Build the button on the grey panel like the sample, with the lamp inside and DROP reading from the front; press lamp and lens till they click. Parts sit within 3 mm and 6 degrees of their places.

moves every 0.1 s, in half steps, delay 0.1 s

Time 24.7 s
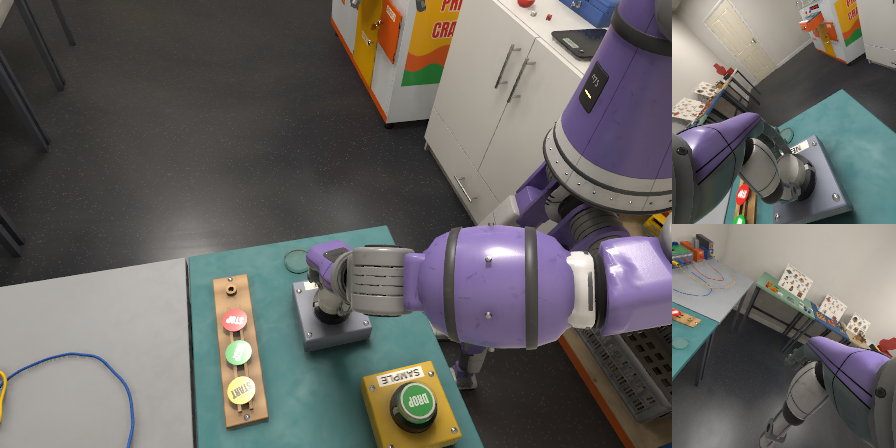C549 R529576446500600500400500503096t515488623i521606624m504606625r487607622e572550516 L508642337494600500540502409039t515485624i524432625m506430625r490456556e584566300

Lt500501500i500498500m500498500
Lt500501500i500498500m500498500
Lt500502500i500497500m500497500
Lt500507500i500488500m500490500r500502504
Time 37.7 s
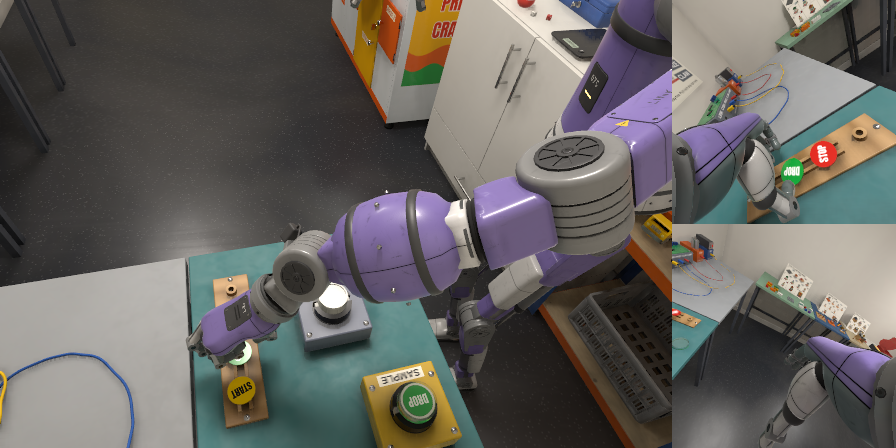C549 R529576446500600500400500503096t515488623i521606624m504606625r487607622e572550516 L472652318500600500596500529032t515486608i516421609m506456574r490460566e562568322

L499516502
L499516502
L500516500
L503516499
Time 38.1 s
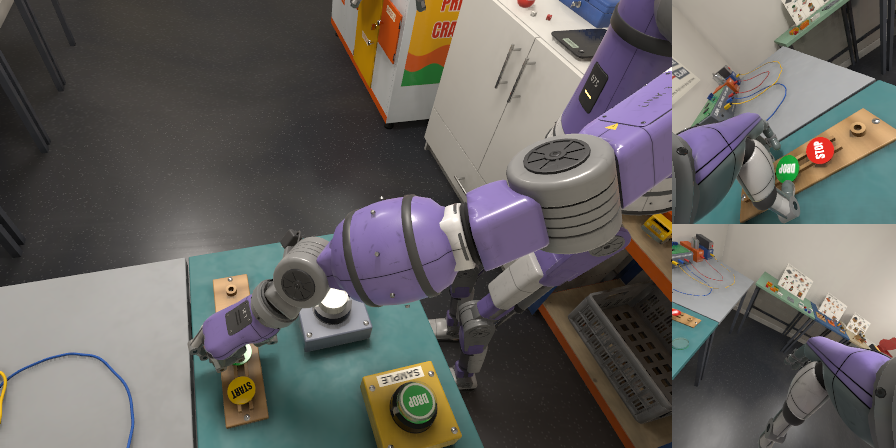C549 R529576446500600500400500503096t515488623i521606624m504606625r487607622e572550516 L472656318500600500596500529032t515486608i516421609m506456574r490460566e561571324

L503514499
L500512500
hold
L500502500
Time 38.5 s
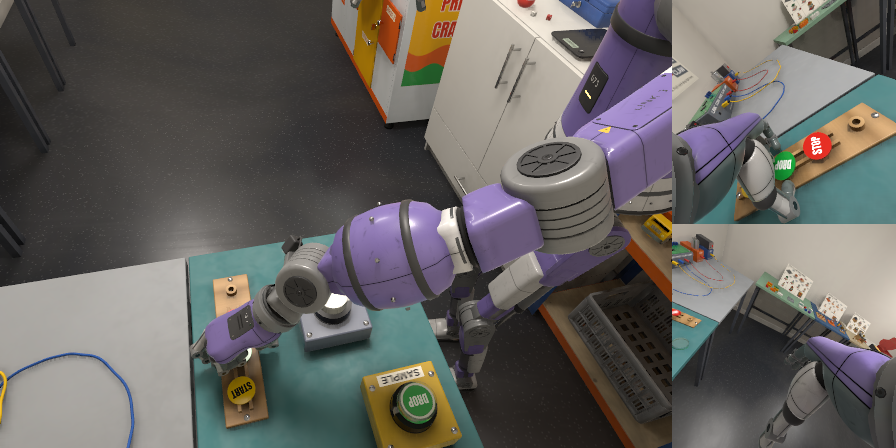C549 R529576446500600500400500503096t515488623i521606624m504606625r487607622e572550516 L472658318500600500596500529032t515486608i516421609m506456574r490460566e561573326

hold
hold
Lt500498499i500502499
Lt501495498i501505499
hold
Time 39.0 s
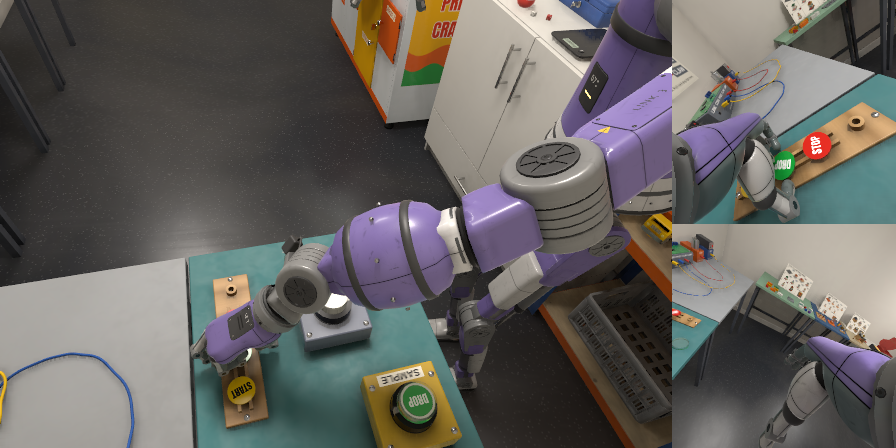C549 R529576446500600500400500503096t515488623i521606624m504606625r487607622e572550516 L472658318500600500596500529030t515484607i516422608m506456574r490460566e561574326

Lt501496500i501505500
Lt500496500i500505500
Li500505500
Lt500497500i500505500
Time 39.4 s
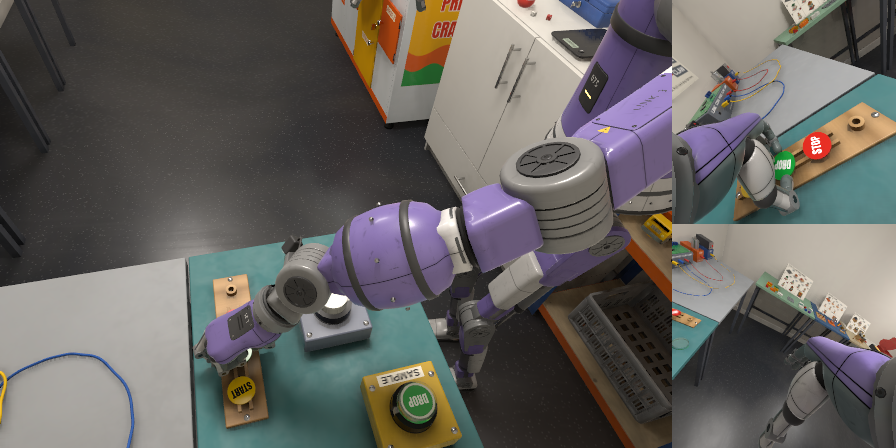C549 R529576446500600500400500503096t515488623i521606624m504606625r487607622e572550516 L472658318500600500596500529022t516480607i517428608m506456574r490460566e561574326

Lt500501499i500501499
Lt500499499i500503498m500500498r500500498
Lt500498499m500500497r500500497
Lt501496499i501504499m500500497r500500497
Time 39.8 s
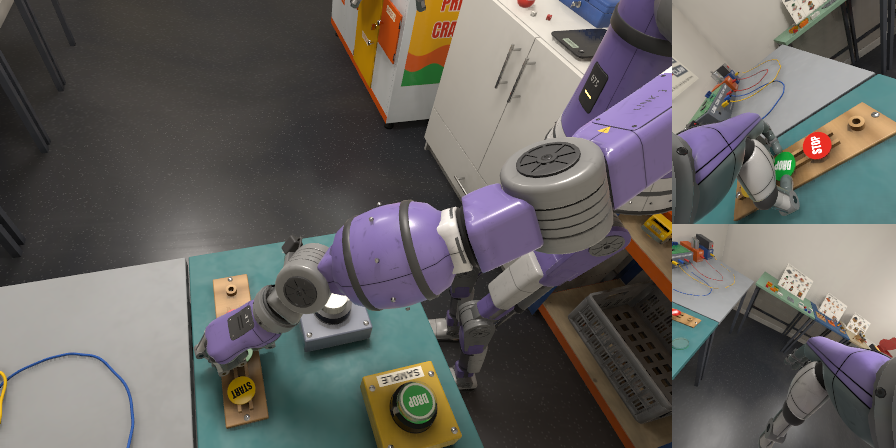C549 R529576446500600500400500503096t515488623i521606624m504606625r487607622e572550516 L472658318500600500596500529021t516479606i517430607m506456573r490460565e561574326

L499490502m500500497r500500497
L499478502t500497499m500500497r500500497
L505466503500512500500m500500497r500500497e506466470
L513458506498526499500m500500497r500500497
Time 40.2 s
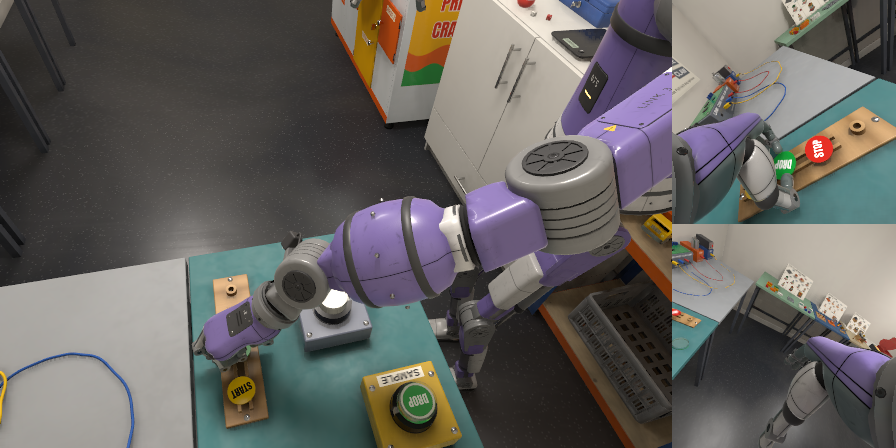C549 R529576446500600500400500503096t515488623i521606624m504606625r487607622e572550516 L472656318500600500596500529020t517478606i517429608m506456569r490460562e561572324

L525456510496534499500
L535460516496536499500m500500497r500499498
L542464521496538499500
L545468523496540499500
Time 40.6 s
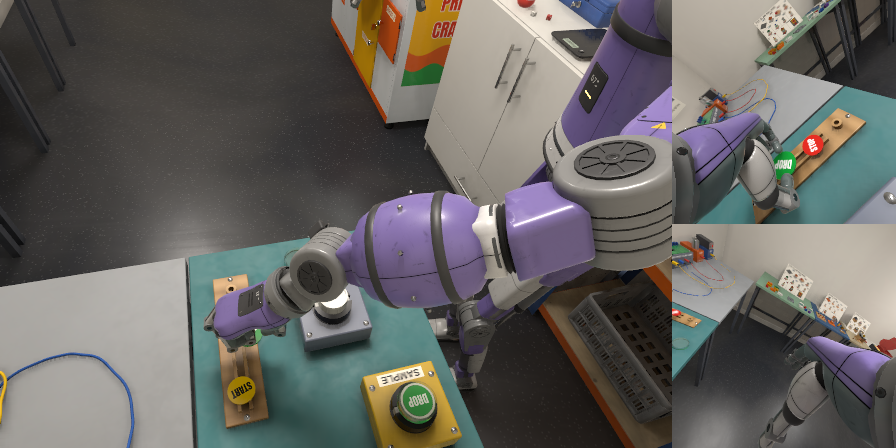C549 R529576446500600500400500502096t515488623i521606624m504606625r487607622e572550516 L478647321500600496600501504020t517478607i517429608m506456565r490459558e566563314

L549474523497538498500
L553476526498538499500
L554478527497540501500
L553480528496540502500
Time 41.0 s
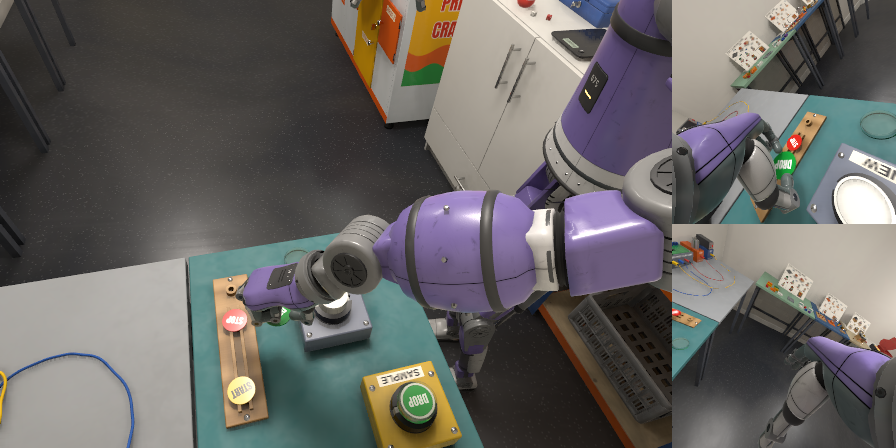C549 R529576446500600500400500502096t515488623i521606624m504606625r487607622e572550516 L488641326498600493597500476020t517478607i517429608m506456564r490459558e574558304

L553484528497540501500e532480473
L553486528497538501500
L551490525496538502500
L546494521496538502500
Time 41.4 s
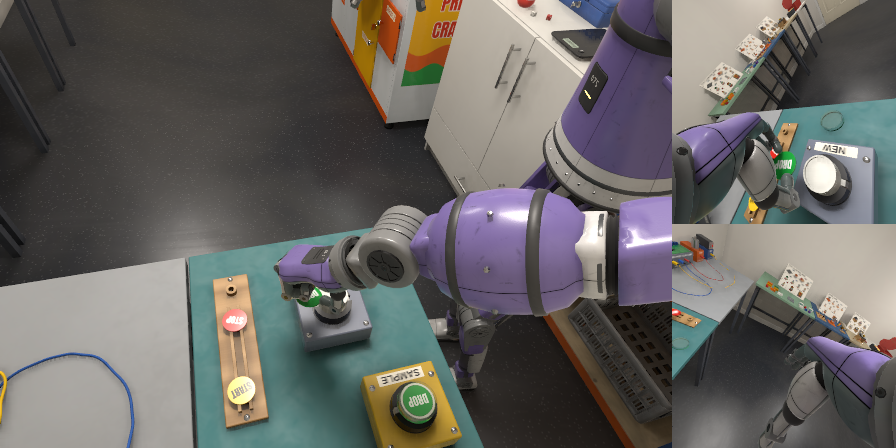C549 R529576446500600500400500503096t515488623i521606624m504606625r487607622e572550516 L498638331495599491588501452020t517478607i517429608m506456564r490459558e582554298

L540502520497540501500
L532510517497538501500
L519520508499526502500
L507524504
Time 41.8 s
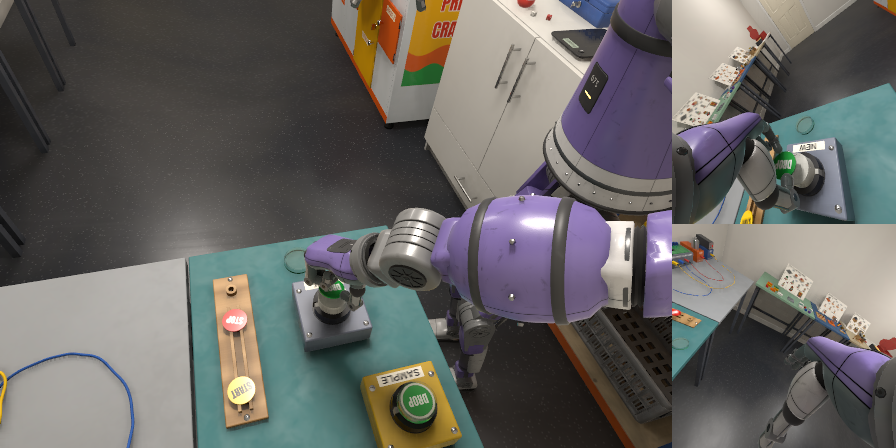C549 R529576446500600500400500503096t515488623i521606624m504606625r487607622e572550516 L507638336490599491569500428020t517478607i517429608m506456564r490459558e586555296

L499518502
L499508502
hold
hold
hold
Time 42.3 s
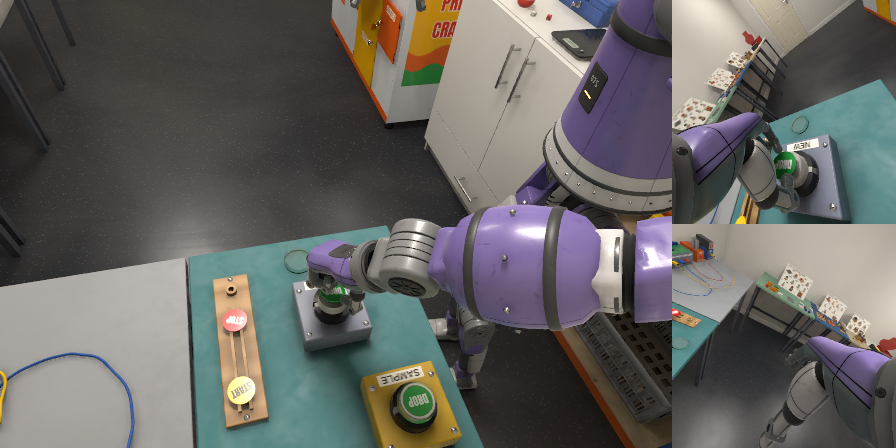C549 R529576446500600500400500503096t515488623i521606624m504606625r487607622e572550516 L507641336489599491567501426020t517478607i517429608m506456564r490459558e586557296

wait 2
L498504499507500497500
L498508496514500497500
L499510497511500498500
L501508498
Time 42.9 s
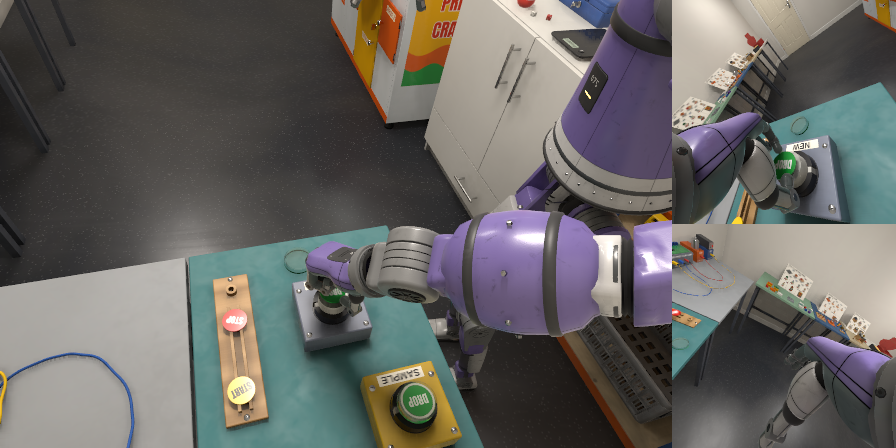C549 R529576446500600500400500503096t515488623i521606624m504606625r487607622e572550516 L507642336491599496567503426020t517478607i517429608m506456564r490459558e586559296

hold
L503502502t498498499m500499500r500499499
L502502501504500498500
L500500500506500494500
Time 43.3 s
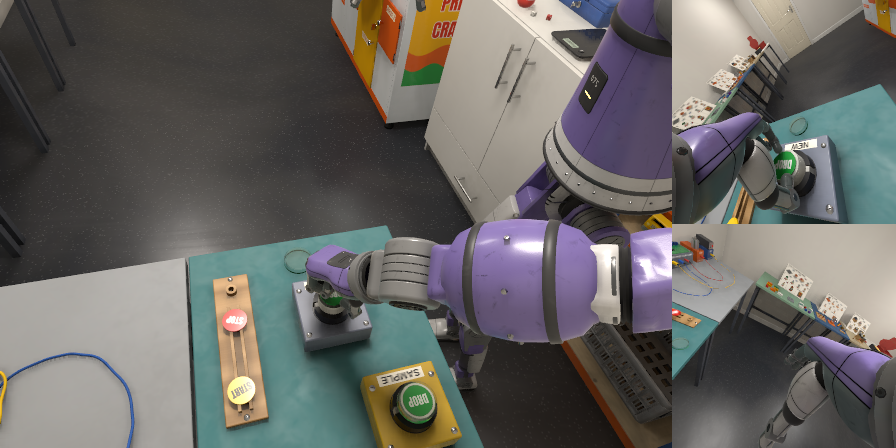C549 R529576446500600500400500503096t515488623i521606624m504606625r487607622e572550516 L507643336491600498567505426020t517478607i517429608m506456564r490458557e586560296

hold
hold
Lt500498499i501504499
Lt500499500i500501500
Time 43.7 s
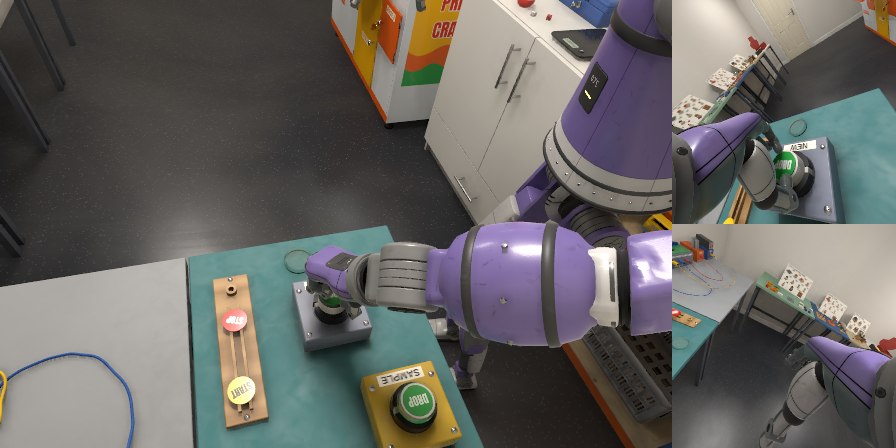C549 R529576446500600500400500503096t515488623i521606624m504606625r487607622e572550516 L508643336494600501568505426021t516478607i517429608m506455564r490458557e586560296

Lt500501500i500499500
Lt500502500
Lt500503500i500498500
Lt500503500i500497500
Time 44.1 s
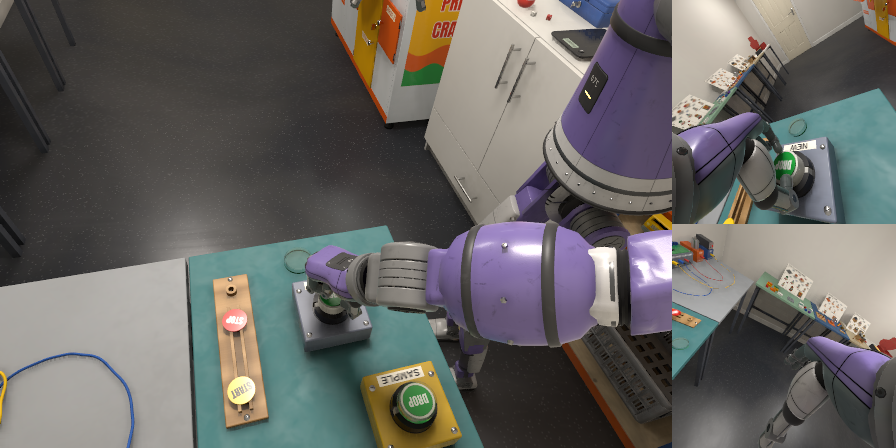C549 R529576446500600500400500503096t515488623i521606624m504606625r487607622e572550516 L508643336493600501568505426021t516479607i517429608m506455564r490458557e586560296

Lt499505501i499494500m500500502r500501501
Lt499505501i498494500m500501505r500501505
Lt499504502i499496500m500500506r500501505
Lm500500506r500501506
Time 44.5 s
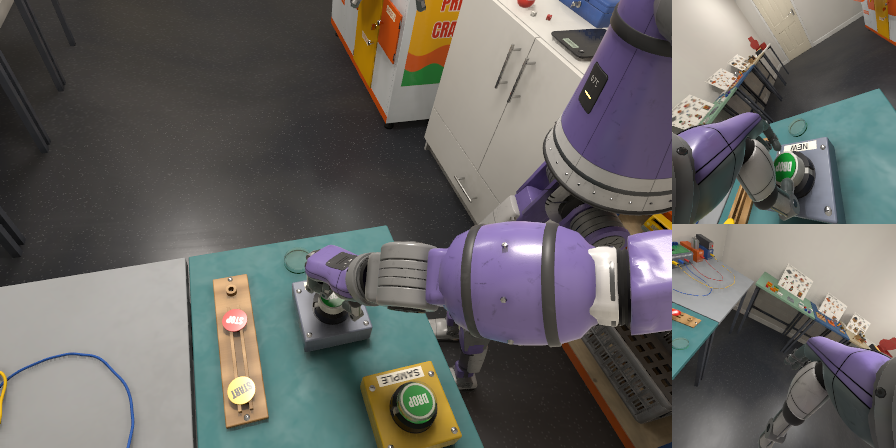C549 R529576446500600500400500503096t515488623i521606624m504606625r487607622e572550516 L508643336493600501568505426028t515483607i517424608m506455566r490458558e586560296

L499498502t501500500m500500504r500501504
L497486508m500501503r500501503
L493474517499502497500r500500502
L479476542499504497500
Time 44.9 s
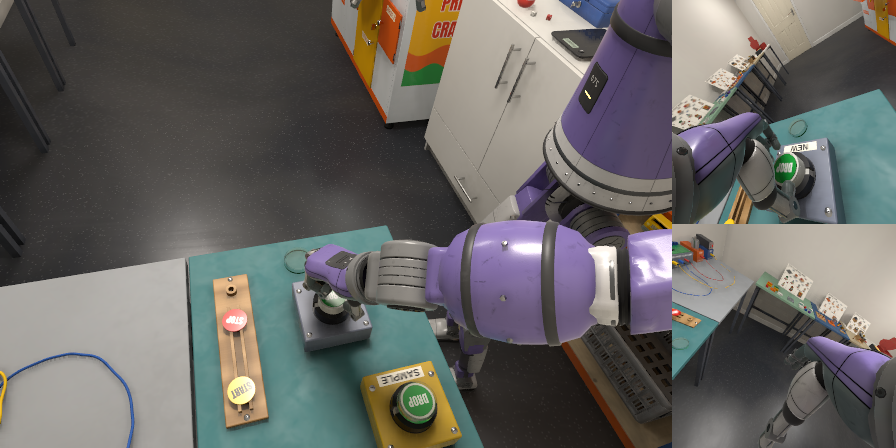C549 R529576446500600500400500503096t515488623i521606624m504606625r487607622e572550516 L507642337493600501567505426031t516485608i516421608m506456573r490460565e586560296

L465488566499506497500e449492533
L456504584499506494500
L451512590499506494500
L458524588501506496500
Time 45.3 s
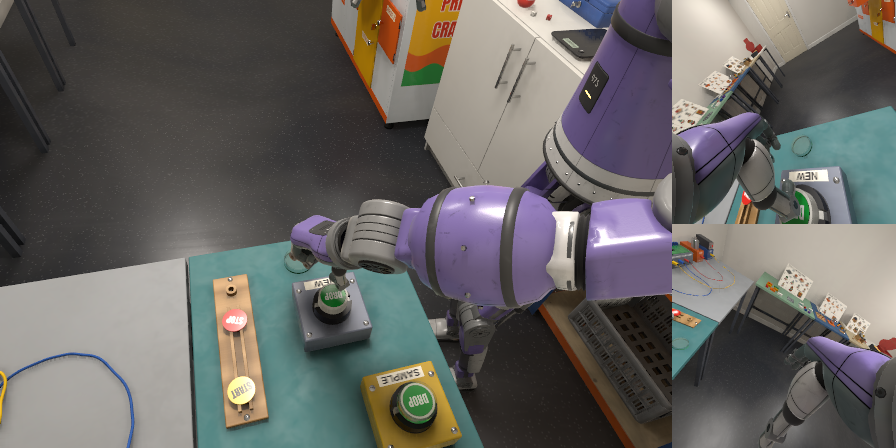C549 R529576446500600500400500503096t515488623i521606624m504606625r487607622e572550516 L501639349496600500565503424031t516485608i516421608m506457574r490460566e577558303

L463526574499506497500
L474532553498506499500
L484534535498506499500
L494532516
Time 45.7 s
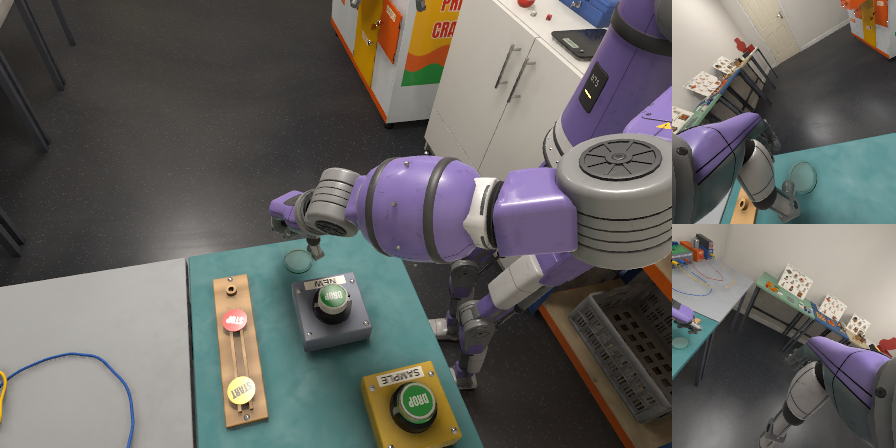C549 R529576446500600500400500503096t515488623i521606624m504606625r487607622e572550516 L493645365500600500561500421031t516485608i516421608m506457574r490460566e565564315

L499524504e493510510
L500514500
hold
L500498500
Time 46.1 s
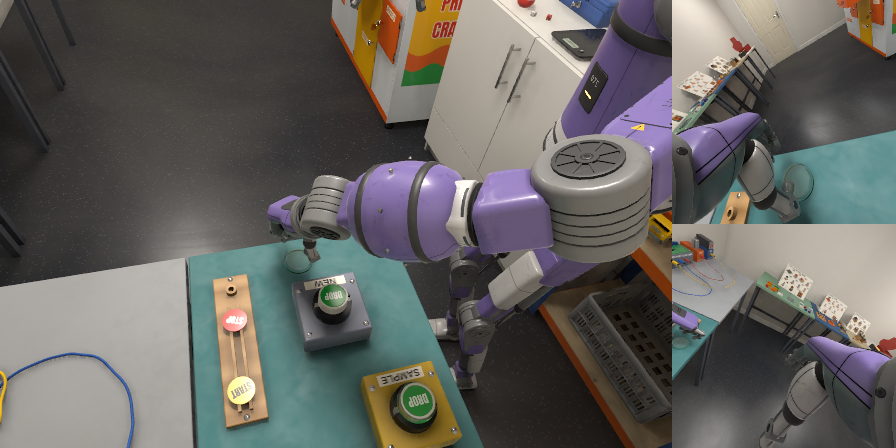C549 R529576446500600500400500502096t515488623i521606624m504606625r487607622e572550516 L492650367500600500560500420031t516485608i516421608m506457574r490460566e563567319

hold
hold
Lt500501503i500497505m500500504
Lt502508512i501488514m499498521
Lt500517515i502478515m499471544
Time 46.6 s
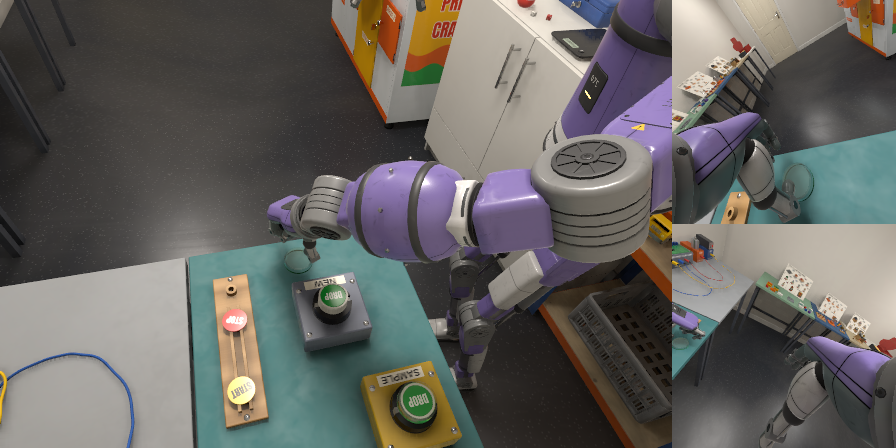C549 R529576446500600500400500503096t515488623i521606624m504606625r487607622e572550516 L492650367500600500560500420032t516486609i516420610m506457575r490460566e563567318

Lt497523510i505478508m500445544
Lt499517504i506491503m501448526
Lt501510500i505497500m501465506
Lt500504499i503499500m501484500
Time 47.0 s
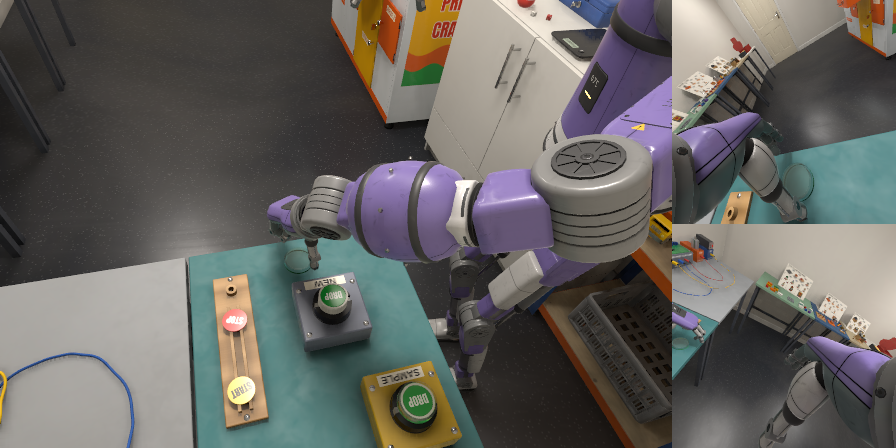C549 R529576446500600500400500503096t515488623i521606624m504606625r487607622e572550516 L492650367500600500560500420084t515506624i520396624m505418624r490460566e563567318

hold
L500502500t499497501i501506501m500504500
L501512496t500491502i500513502m500512500
L501522491t500486502i500515501m500512500
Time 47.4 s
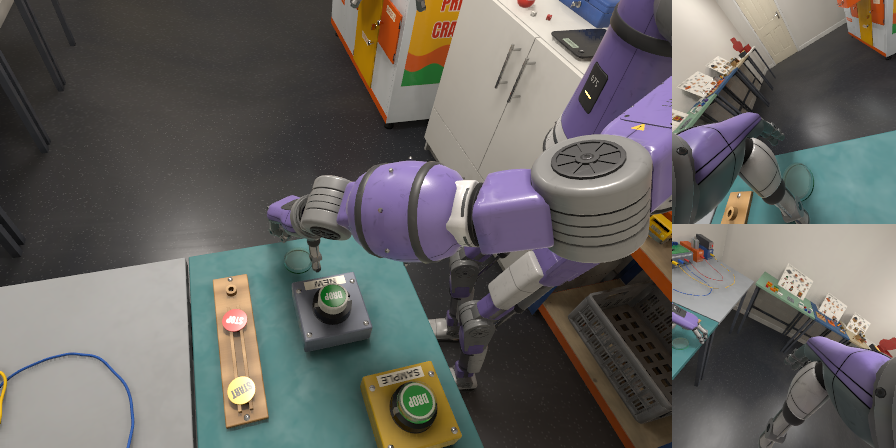C549 R529576446500600500400500503096t515488623i521606624m504606625r487607622e572550516 L492650367500600500560500420096t515512623i524394624m506394625r490460566e563567318

L502526489t500487501i500510500m500511500
L503524492t500491500i500503500m500505500
L501518496t500499499i500502500m500504500
L499514497t500499499i500501500
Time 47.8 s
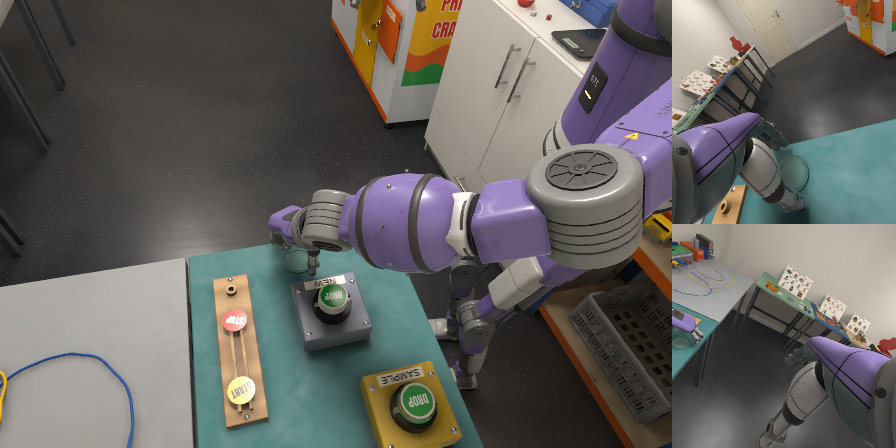C549 R529576446500600500400500503096t515488623i521606624m504606625r487607622e572550516 L493655365500600500560500420071t515496625i524411626m506410625r490460566e564571319

L499510497t500499500m500502500
Lt500493501i500503500m500505500r500500497
L500504500t500499500i500500499m500501500r500501500
Li500499500m500499500r500500501
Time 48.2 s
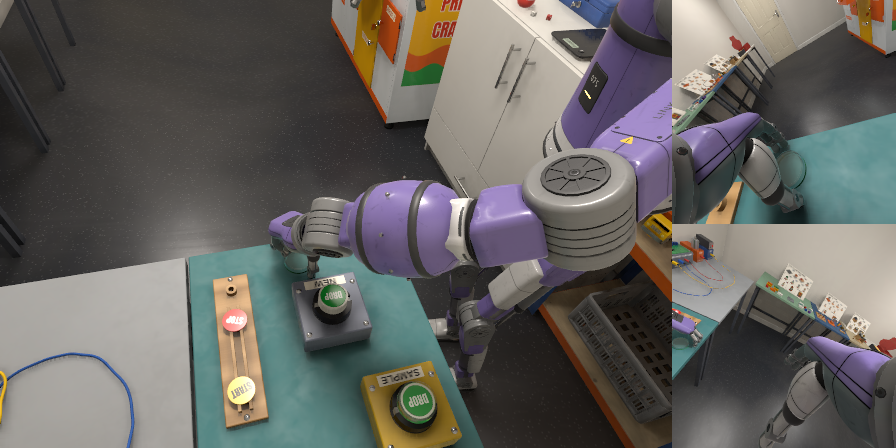C549 R529576446500600500400500503096t515488623i521606624m504606625r487607622e572550516 L493657365500600500560500420066t515494625i524412626m506413625r490460565e564572320

hold
hold
Lt500495500i500505500m500505500
Li500504500
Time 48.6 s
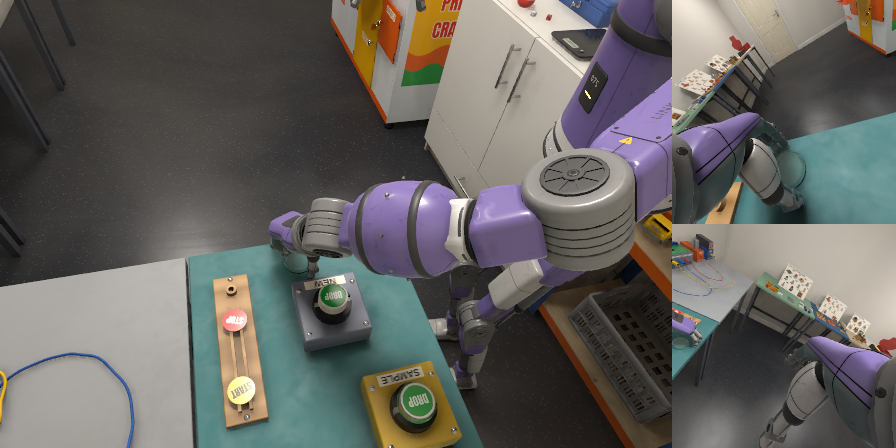C549 R529576446500600500400500503096t515488623i521606624m504606625r487607622e572550516 L493658365500600500560500420067t515494624i524412626m506412625r490460566e564573320

Lt500495500i500504500m500505500
Lt500496500i500505500m500505500
Lt500496500m500505500
Lt500496500i500505500m500505500
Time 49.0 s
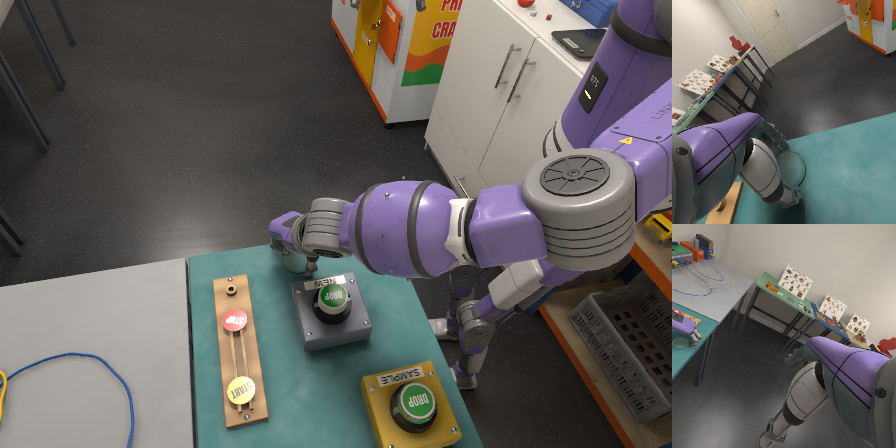C549 R529576446500600500400500503096t515488623i521606624m504606625r487607622e572550516 L493658365500600500560500420054t515488624i524418626m506419626r490460566e564573320

Lt500496500i500505500m500505500
Lt500496500i500505500m500505500
L501492498t500501500i500506500m500500499
L501478498t500495499i500502499m500502499
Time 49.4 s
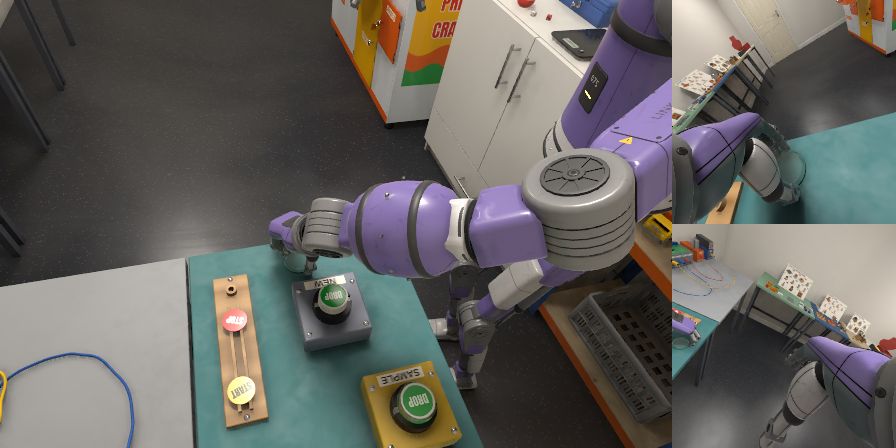C549 R529576446500600500400500503096t515488623i521606624m504606625r487607622e572550516 L493658365500600500560500420048t515486625i524423626m506424626r490460566e564573320

L504460493503500499500t500485498i499505499m500506498r500500497
L507444486504502501500t501477496i499508499m500510498
L516434470505504503500t502478496i499510498m500511497r500500497e527460453
L525432449507506504500t502478496i499512498m500512497r500500497e541460443
